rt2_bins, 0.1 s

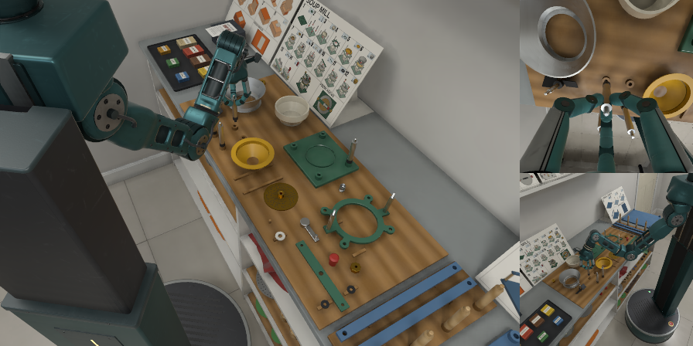R 567 -135 130, 1 0 -100, -97 -23 -1, 10, tips 0 -13 151, 12 7 151, -11 6 152. Base. Camera -348 -338 864, 65 8 -76, 13 -99 0

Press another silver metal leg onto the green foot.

0 127 116 131 128 129 122 255 128 128 128 128 128 128 128 128 128 128 128 128
